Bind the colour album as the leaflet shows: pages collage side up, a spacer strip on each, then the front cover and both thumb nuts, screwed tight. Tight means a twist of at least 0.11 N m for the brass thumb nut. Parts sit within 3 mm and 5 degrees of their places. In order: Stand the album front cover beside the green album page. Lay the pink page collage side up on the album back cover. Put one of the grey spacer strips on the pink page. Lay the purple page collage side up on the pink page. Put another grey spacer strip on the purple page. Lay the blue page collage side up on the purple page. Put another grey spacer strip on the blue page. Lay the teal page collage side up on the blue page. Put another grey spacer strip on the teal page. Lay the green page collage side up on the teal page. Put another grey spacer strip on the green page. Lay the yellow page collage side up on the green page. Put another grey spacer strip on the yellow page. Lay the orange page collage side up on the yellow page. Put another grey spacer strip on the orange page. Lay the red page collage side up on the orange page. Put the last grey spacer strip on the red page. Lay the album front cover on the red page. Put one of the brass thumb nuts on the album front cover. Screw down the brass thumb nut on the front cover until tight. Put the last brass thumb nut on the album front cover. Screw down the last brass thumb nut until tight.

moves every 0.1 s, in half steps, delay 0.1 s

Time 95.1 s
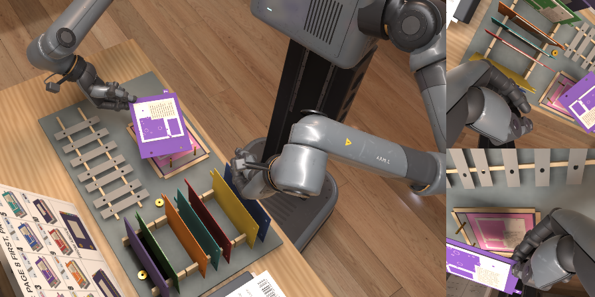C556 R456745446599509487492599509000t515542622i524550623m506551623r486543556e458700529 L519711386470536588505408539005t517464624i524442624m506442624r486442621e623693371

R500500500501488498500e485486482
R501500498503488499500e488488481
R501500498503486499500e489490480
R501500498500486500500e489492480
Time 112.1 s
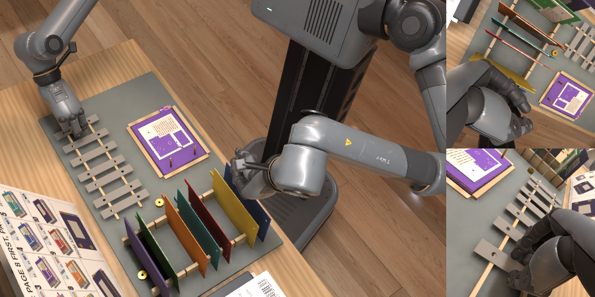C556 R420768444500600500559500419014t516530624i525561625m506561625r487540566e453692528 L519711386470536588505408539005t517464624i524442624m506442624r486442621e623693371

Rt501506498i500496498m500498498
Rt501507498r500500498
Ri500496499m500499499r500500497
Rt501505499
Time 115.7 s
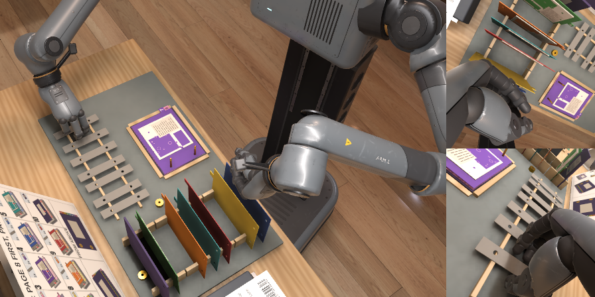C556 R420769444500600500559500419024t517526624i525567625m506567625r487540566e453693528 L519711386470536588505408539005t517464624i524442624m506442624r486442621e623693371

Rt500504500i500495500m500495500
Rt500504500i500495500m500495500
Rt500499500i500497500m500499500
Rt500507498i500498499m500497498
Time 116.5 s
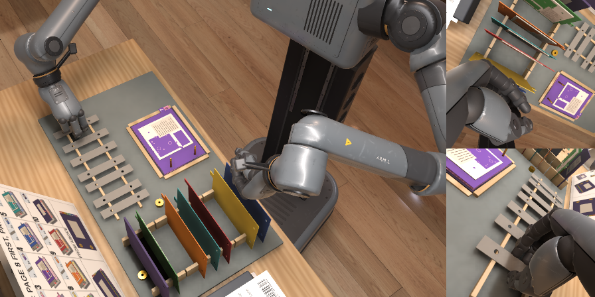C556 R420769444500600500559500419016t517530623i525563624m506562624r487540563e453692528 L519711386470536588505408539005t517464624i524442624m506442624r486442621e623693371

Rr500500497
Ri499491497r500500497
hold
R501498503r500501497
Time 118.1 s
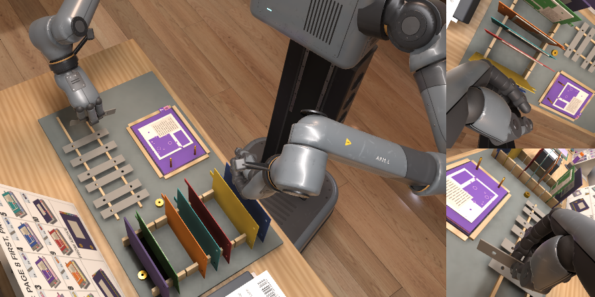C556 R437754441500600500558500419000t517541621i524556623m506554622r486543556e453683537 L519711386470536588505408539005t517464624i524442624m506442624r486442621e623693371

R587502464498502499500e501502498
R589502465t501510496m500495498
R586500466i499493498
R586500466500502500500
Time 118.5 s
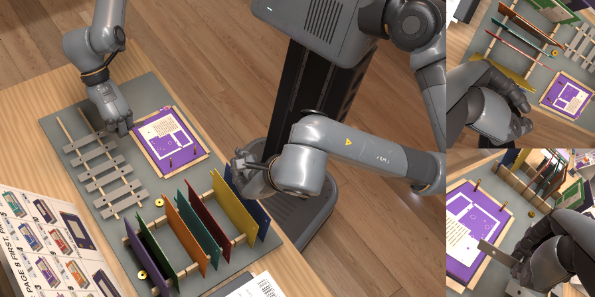C556 R456755433500600500558500418000t517541621i524556623m506554623r486543556e454685536 L519711386470536588505408539005t517464624i524442624m506442624r486442621e623693371

R586500466
R586500466498502499500
R586500466498502499500
R582498468t501511496m500494497
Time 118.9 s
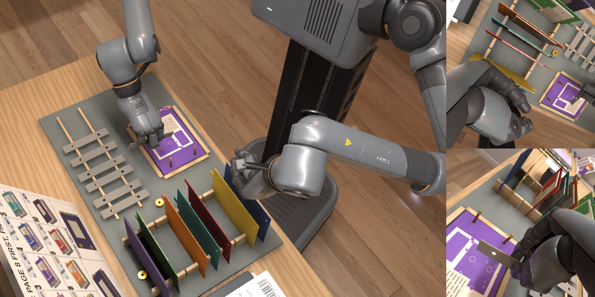C556 R475755426501600500556500417000t517541621i524555624m506554623r486543556e455692531 L519711386470536588505408539005t517464624i524442624m506442624r486442621e623693371

R572500474
R560506483500502500500
R542512491
R527516501
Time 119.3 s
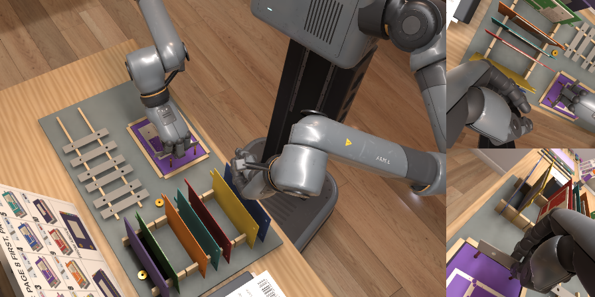C556 R487756422500600500555500417000t517541621i524555624m506554623r486543556e457698528 L519711386470536588505408539005t517464624i524442624m506442624r486442621e623693371

R515516506
R508512507
R502508504
hold
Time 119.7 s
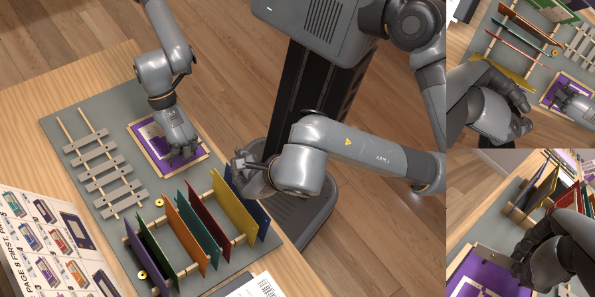C556 R490759423501600500555500417000t517541621i524554624m506555623r486543556e458701528 L519711386470536588505408539005t517464624i524442624m506442624r486442621e623693371

hold
hold
R500496500
R500490500
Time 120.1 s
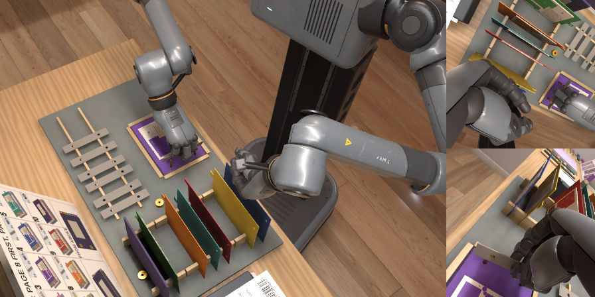C556 R490759423501600500555500417000t517541621i524554624m506555623r486543556e458701528 L519711386470536588505408539005t517464624i524442624m506442624r486442621e623693371

R500484500
R499480502
R499478502
R499478502
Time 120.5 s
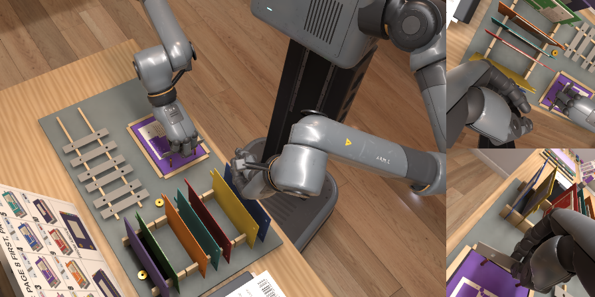C556 R490755423501600500555500417000t517541621i524555624m506554623r486543556e457699529 L519711386470536588505408539005t517464624i524442624m506442624r486442621e623693371

R496480502
R493480505
R476484510
R456488517
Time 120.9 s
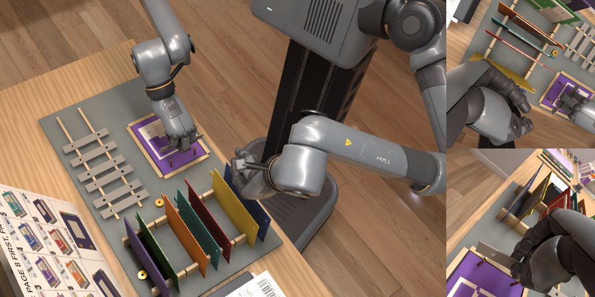C556 R487750424500600500555500417000t517541621i524555624m506554623r486543556e456696530 L519711386470536588505408539005t517464624i524442624m506442624r486442621e623693371

R433496524
R419500530
R415500532
R416500531
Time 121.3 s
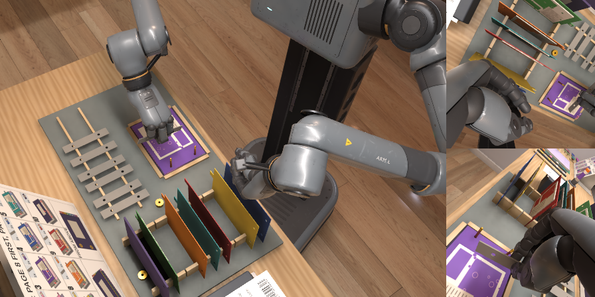C556 R473750429501600500555499417000t517541621i524555624m506554623r486543556e454688534 L519711386470536588505408539005t517464624i524442624m506442624r486442621e623693371

R417500529
R419500530
R417502529
R414502530
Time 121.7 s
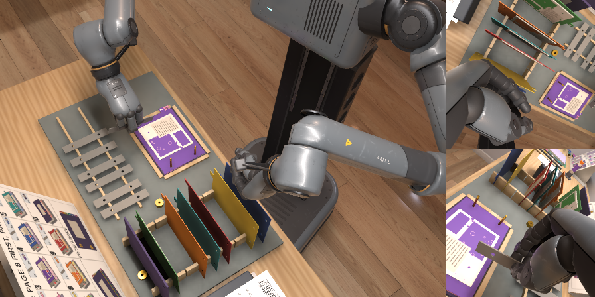C556 R455750436501600500555499417000t517541621i524555624m506554623r486543556e454680538 L519711386470536588505408539005t517464624i524442624m506442624r486442621e623693371

R416502531
R417502533
R418502532
R421504529
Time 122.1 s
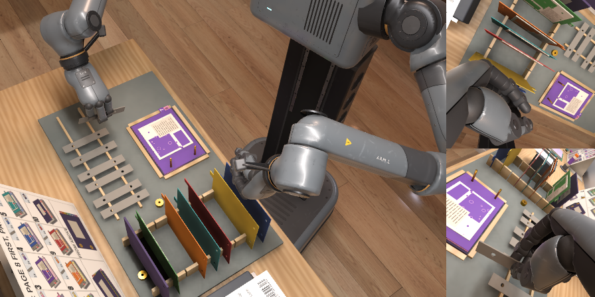C556 R437750442501600500555499417000t517541621i524555624m506554623r486543556e454679539 L519711386470536588505408539005t517464624i524442624m506442624r486442621e623693371

R431510525
R443514520
R458520513
R474524506
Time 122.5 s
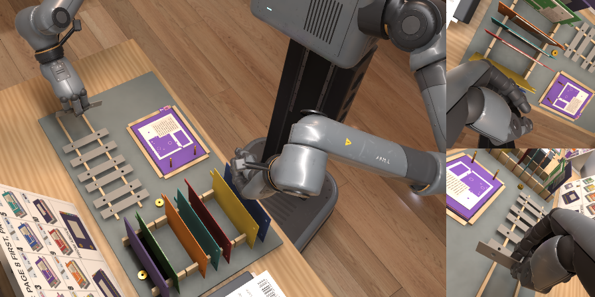C556 R422753448501600500555499417000t517541621i524555624m506554623r486543556e453682536 L519711386470536588505408539005t517464624i524442624m506442624r486442621e623693371

R483526502
R486526501t503511496m500493497
R488520500
R491512500
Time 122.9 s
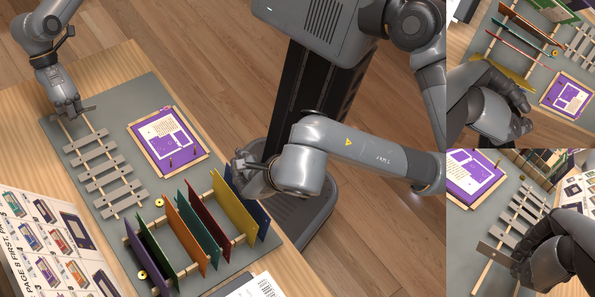C556 R419758448501600500555499417000t518541622i524555624m506553623r486543556e453685534 L519711386470536588505408539005t517464624i524442624m506442624r486442621e623693371

hold
hold
hold
R500500500502500501500
R498502499504498500500
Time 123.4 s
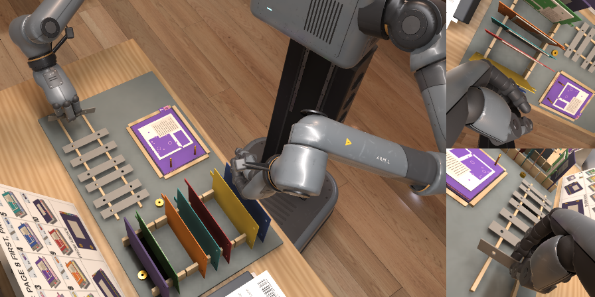C556 R418759448501600500555500417000t518541622i524555624m506553623r486543556e453686533 L519711386470536588505408539005t517464624i524442624m506442624r486442621e623693371

R499502497507498499500
R501504498510498499500
R499504497512498500500
R499504497512498500500
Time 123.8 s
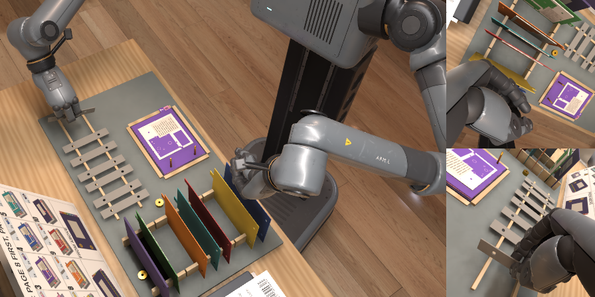C556 R418760448501600506557504418000t518541622i524555624m506553623r486543556e452687530 L519711386470536588505408539005t517464624i524442624m506442624r486442621e623693371

R499502497512498500500
R501502498512498500500t501512496i499493497
R499502497511498501500
R499504497512498500500
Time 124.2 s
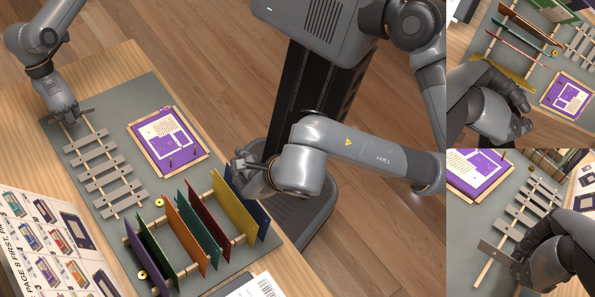C556 R418761448501599515558512419000t518541622i524555624m506553623r486543556e450687526 L519711386470536588505408539005t517464624i524442624m506442624r486442621e623693371

R499504497512498500500
R502504497512498500500
R501504498512498500500
R499504497512498500500
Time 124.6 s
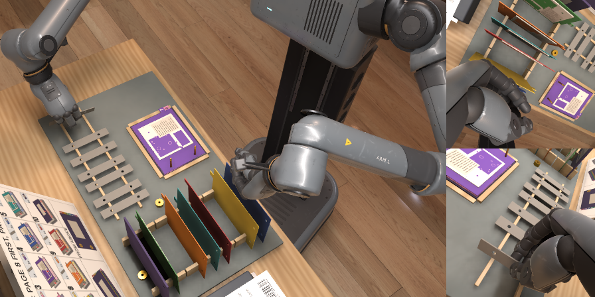C556 R418762447501597523559518421000t518541622i524555624m506553623r486543556e449688522 L519711386470536588505408539005t517464624i524442624m506442624r486442621e623693371

R499506497510498499500
R499506497509498500500
R501506498511498501500
R501504498512498500500
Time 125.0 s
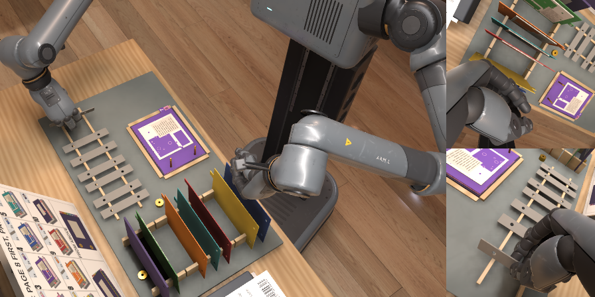C556 R418763447501595530560523424000t518541622i524555624m506553623r486543556e449688519 L519711386470536588505408539005t517464624i524442624m506442624r486442621e623693371

R501506498510498499500
R499506497507500499500
R500508500
R500508500
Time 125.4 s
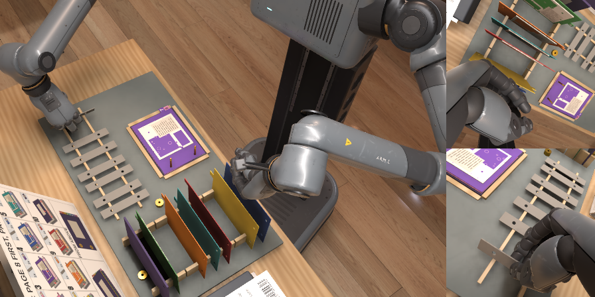C556 R418764447501593537561529426000t518541622i524555624m506553623r486543556e448689515 L519711386470536588505408539005t517464624i524442624m506442624r486442621e623693371

R500508500
hold
R500502500
hold
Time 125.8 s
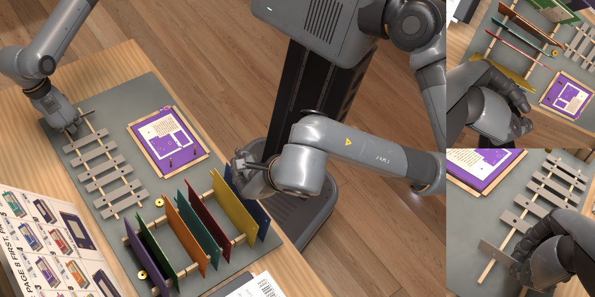C556 R418766447501593537561529426000t518541622i524555624m506553623r486543556e448690514 L519711386470536588505408539005t517464624i524442624m506442624r486442621e623693371

Rt500512495
hold
Rt500509497i500494498m500495498
R500498500t501503499i500498499m500498499
Rt501499500i500501500m500501500
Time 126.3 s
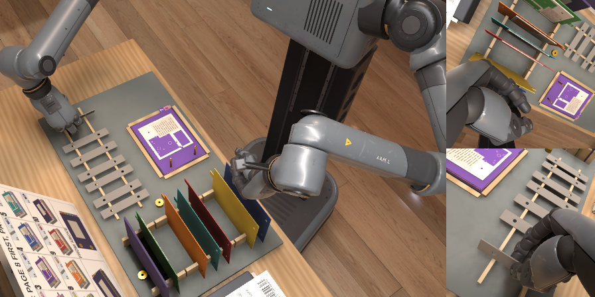C556 R418766447501593537561529426000t517541622i524555624m506553623r486543556e448690514 L519711386470536588505408539005t517464624i524442624m506442624r486442621e623693371

R500496500t500499500i500501500
R500494500t500498500i500502500m500502500
R503492499t500498500i500502500m500502500
R503492499t500494500i501506500m500507500r500499502
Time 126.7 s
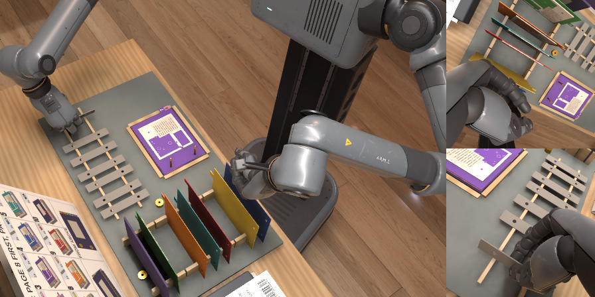C556 R418765447501593537561529426002t518538622i524557624m506555623r486543556e448690514 L519711386470536588505408539005t517464624i524442624m506442624r486442621e623693371

Rt500487501i501512501m500513501r500499505
R500496500497500501500t499482501i501516501m500517501r500498506
R500496500493500501500m500513501r500498506
R502496501491500500500r500499505
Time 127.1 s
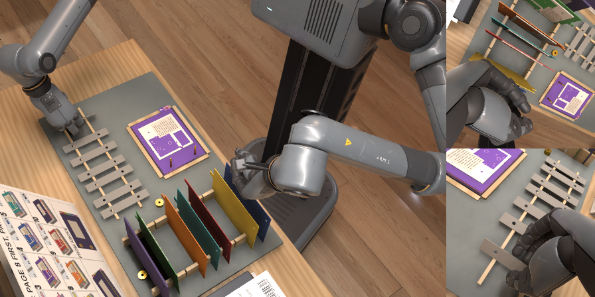C556 R418764447501593536561528426026t517526623i526569625m506568624r487541561e448689515 L519711386470536588505408539005t517464624i524442624m506442624r486442621e623693371

R502496501488500500500i500502500m500503500r500500504
R501496503486500501500t500498500
R500496504487502499500i500501500
R502496504487502499500
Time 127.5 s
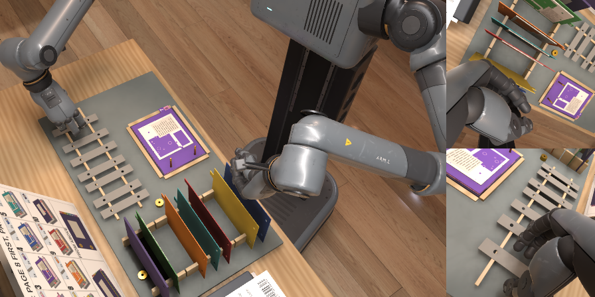C556 R418763447500596527561521423041t517518623i526575625m506576624r487540566e449689520 L519711386470536588505408539005t517464624i524442624m506442624r486442621e623693371

R501498503487500499500
R501498503486500501500
R502498501486502501500
R501496503487502499500
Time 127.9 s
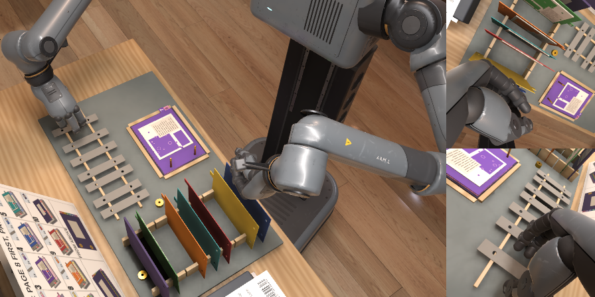C556 R418762447500599517560513421042t517518623i526576625m506576624r487540567e450688525 L519711386470536588505408539005t517464624i524442624m506442624r486442621e623693371

R501496503487500499500e504492518
R501498503487500499500
R502498501487500499500
R501498503488502500500
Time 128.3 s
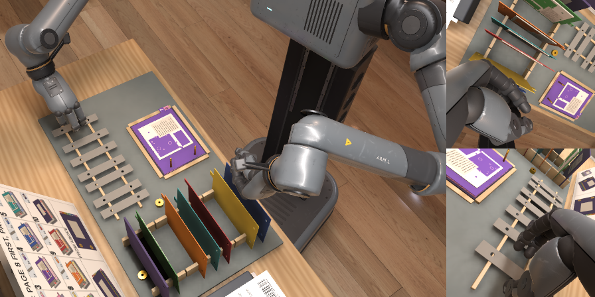C556 R418762447501600508560506420042t517518623i526576625m506576624r487540567e451687528 L519711386470536588505408539005t517464624i524442624m506442624r486442621e623693371

R501498503490502501500
R502498501493500501500
R500498500496500500500
hold
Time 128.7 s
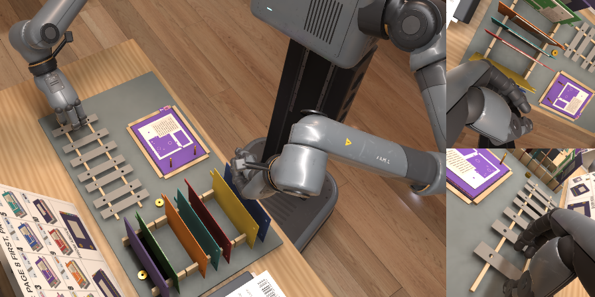C556 R419761447500600500559500419042t517518623i526576625m506576624r487540567e452687531 L519711386470536588505408539005t517464624i524442624m506442624r486442621e623693371

hold
hold
R501504498t500505500i499494499m500495500
R501508498t500511500i499488499m500489500
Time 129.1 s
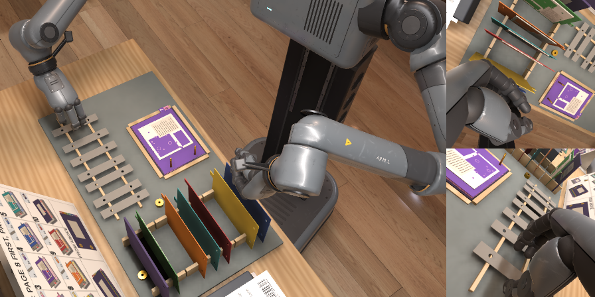C556 R419762447501600500559500419041t517518623i526576625m506576624r487540567e452687531 L519711386470536588505408539005t517464624i524442624m506442624r486442621e623693371

R502512497500502500500t500503500i500498500m500499500
R502512497500504500500t501508499i500497500m500497499r500500498
R502514497500504500500t500502500i500497500m500496500r500500501
R502516497500504500500t500502500m500496500r500500501
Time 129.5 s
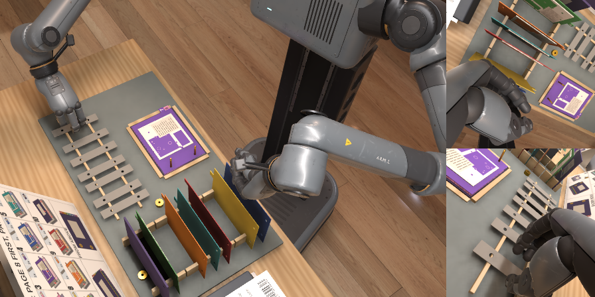C556 R419764446501600500557499418026t517527623i525568624m506569624r487540566e453689530 L519711386470536588505408539005t517464624i524442624m506442624r486442621e623693371

R502514497t500502500i500497500m500496500r500500501
R501510498500502500500t500505499m500499499r500500499
R500508500t500500501m500499500r500500499
R500508500t500501500i500499500
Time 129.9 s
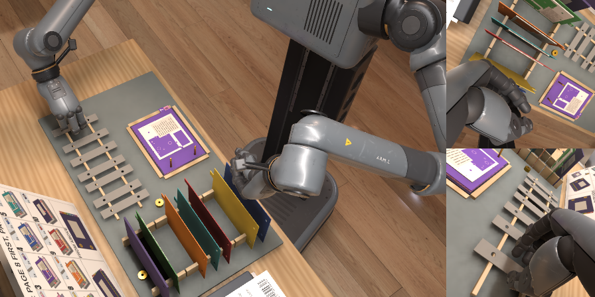C556 R419767446501600500556499417018t517530623i525565624m506565624r487540566e453691530 L519711386470536588505408539005t517464624i524442624m506442624r486442621e623693371

R500508500t501507498i500496499m500496499r500500498
Rt500502500i500499500m500499500r500500501
R502502501t500504500i500498500m500499500r500500499
Rr500501498
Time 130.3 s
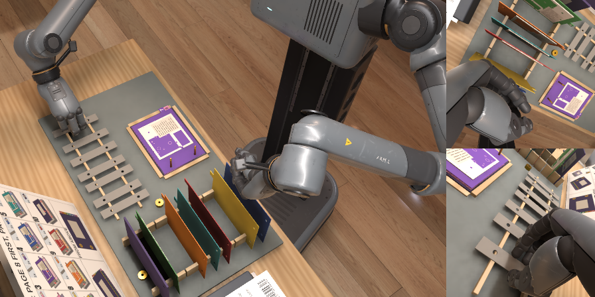C556 R419768446501600500556499417016t517531623i525563624m506563624r487540566e453691529 L519711386470536588505408539005t517464624i524442624m506442624r486442621e623693371

Rt500505499i500497500m500498500r500500497
Ri500497499m500497499r500500497
Rt501505499r500500497
Ri500497499r500501498
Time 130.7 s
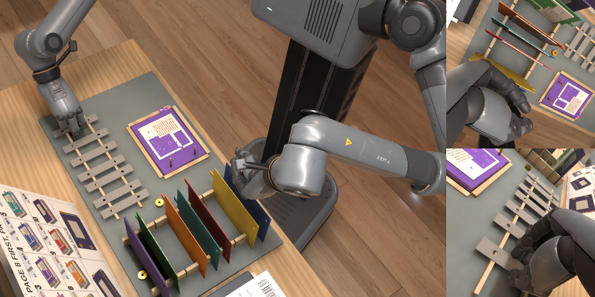C556 R419768446501600500556499417014t517532623i525562624m506562624r487540562e453691530 L519711386470536588505408539005t517464624i524442624m506442624r486442621e623693371

Rm500498500r500501500
Rt501505499r500500501
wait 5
R499502502
hold
R500502500
Rt500504499i500498500
hold
R499502502
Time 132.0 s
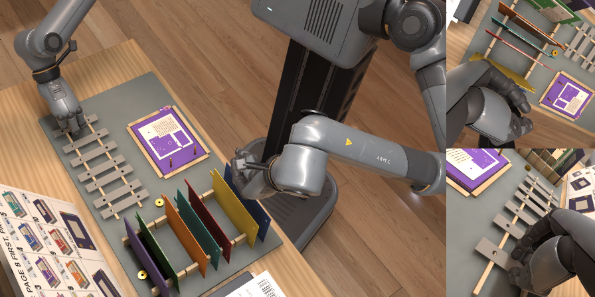C556 R419767446501600500556499417008t517537622i525560624m506561624r487541562e453691530 L519711386470536588505408539005t517464624i524442624m506442624r486442621e623693371

Rt500503499i500498499m500498499
Rt500504499i500497499m500497499
Rr500500499
Rt501506499i500497500
R500502500t501506498m500496499
Rt501507497i500497499r500501499
R500500500t501508497m500495498r500501498
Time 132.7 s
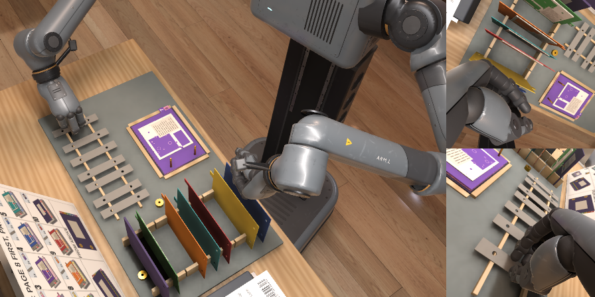C556 R419767446501600500556499417006t517537622i525558624m506561624r487541561e453691530 L519711386470536588505408539005t517464624i524442624m506442624r486442621e623693371

R500496500t501510497i500496499
R500494500i500496499m500494498r500500498
R500492500t502512496m500494497
R500494500i500495498m500493497r500501499
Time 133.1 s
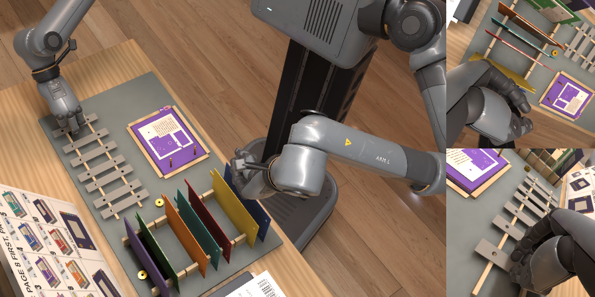C556 R419767446501600500556499417006t517537622i524558624m506561624r487542559e453690530 L519711386470536588505408539005t517464624i524442624m506442624r486442621e623693371

R500496500t502513495r500501499
hold
R500498500
hold
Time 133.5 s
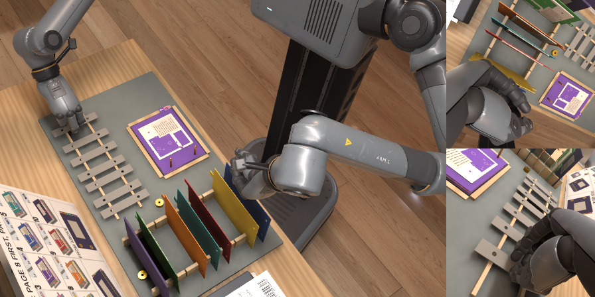C556 R419766446501600500556499417006t517537622i524558624m506561624r486543557e453690530 L519711386470536588505408539005t517464624i524442624m506442624r486442621e623693371

hold
R500496500
R500494500
R500488500
R503482502
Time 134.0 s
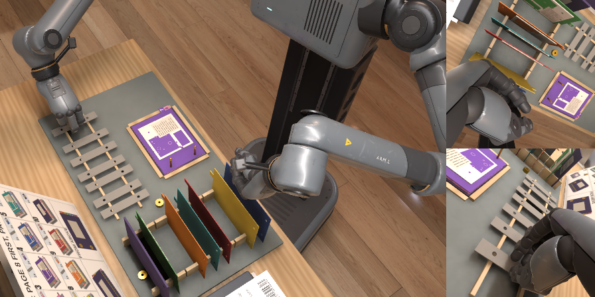C556 R419765446501600500556500417006t517537622i524558624m506561624r486543557e453689530 L519711386470536588505408539005t517464624i524442624m506442624r486442621e623693371

R507470504
R510464506
R519460504
R530462501
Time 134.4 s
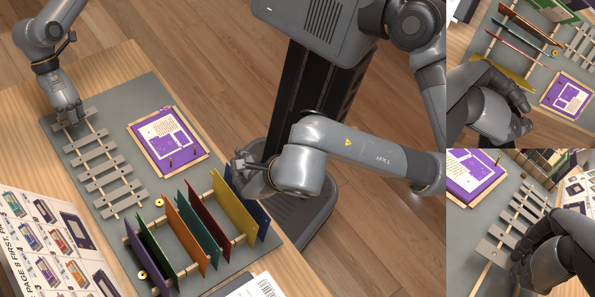C556 R421758446501600500556500417006t517537622i524558624m506561624r486543557e453685534 L519711386470536588505408539005t517464624i524442624m506442624r486442621e623693371

R545472489e500472521
R562486480
R571496471
R576500467
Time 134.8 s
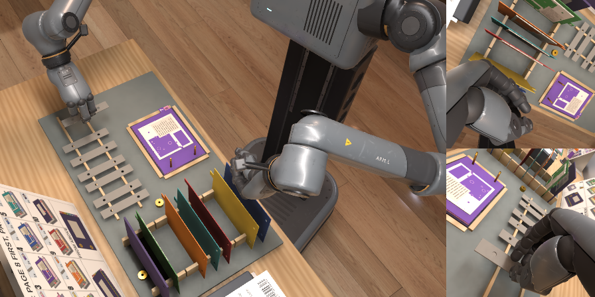C556 R430753444500600500556500417006t517537622i524558624m506561624r486543557e453681537 L519712386470536588505408539005t517464624i524442624m506442624r486442621e623694371

R581502467500502500500
R582500468
R582500468
R581500467
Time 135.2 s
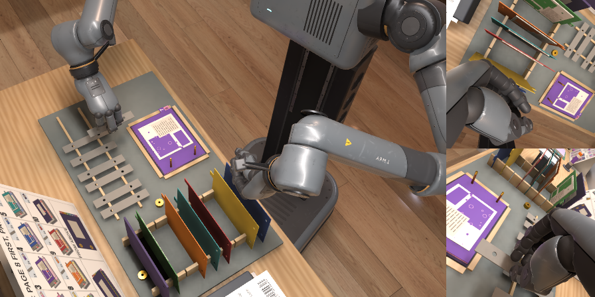C556 R449753436500600500555500416006t517537622i524558624m506561624r486543557e454683537 L519711386470536588505408539005t517464624i524442624m506442624r486442621e623693371

R581502467
R582502468
R581500467
R578500468
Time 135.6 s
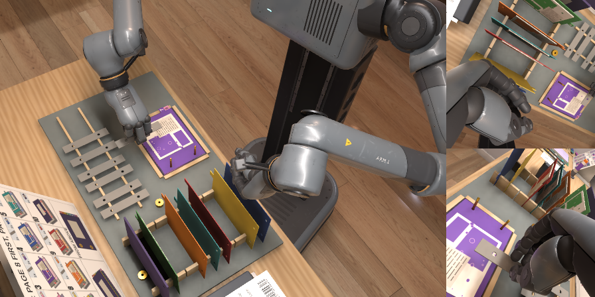C556 R467754429500600500555500416006t517537622i524558624m506561625r486543557e454689534 L519711386470536588505408539005t517464624i524442624m506442624r486442621e623693371

R578498468
R575498469
R560504479
R545510489
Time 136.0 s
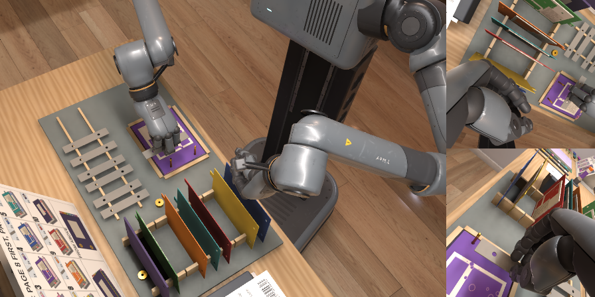C556 R483754423500600500555500416006t517537622i524558624m506561625r486543557e456697528 L519711386470536588505408539005t517464624i524442624m506442624r486442621e623693371

R529514498
R519516504
R510514506
R504510505
